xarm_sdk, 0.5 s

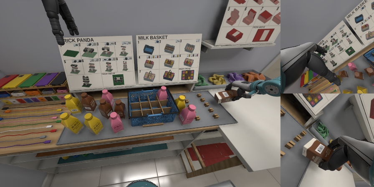R 472 -632 109, 10 -20 -98, 98 -18 13, 46, tips 16 16 124, 21 77 126, 4 77 125. L 543 148 442, 0 0 -100, -100 0 0, 96, tips 15 12 123, 21 -106 124, 4 -106 125. Camera 171 -15 513, 71 -13 -69, -18 -98 0
right.set_servo_cartesian([472.1, -632.5, 109.5, 172.3, 10.2, 78.3])
right.set_gripper_position(406)
right.move_thumb(15.5, 16.0, 124.4)
right.move_index(21.0, 77.0, 125.5)
right.move_middle(4.4, 76.7, 125.2)
left.set_servo_cartesian([542.6, 147.5, 441.7, 180.0, 0.0, -90.0])
left.set_gripper_position(850)
left.move_thumb(15.2, 12.0, 123.1)
left.move_index(21.2, -105.7, 124.2)
left.move_middle(4.1, -106.2, 125.3)

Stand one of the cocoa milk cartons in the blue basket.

right.set_servo_cartesian([463.5, -619.3, 116.3, 169.7, 28.3, 83.6])
right.set_gripper_position(275)
right.move_thumb(18.0, 46.3, 116.4)
right.move_index(21.0, 56.7, 121.3)
right.move_middle(4.8, 64.6, 122.2)
left.set_servo_cartesian([542.4, 147.9, 441.7, 180.0, 0.0, -90.0])
